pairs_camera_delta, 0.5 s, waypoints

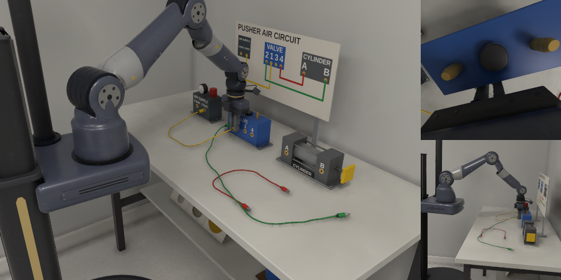R 91 -48 1531, -1 90 44, 59 36 -72, 11. Base. Camera 1460, 1 -90 -44

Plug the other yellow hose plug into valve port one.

position x=-2 y=+1 z=-2 rotation rx=-0.3 ry=-0.1 rz=+0.2 grip=+13 | base forward=+0 left=+0 turn_left=+0.0
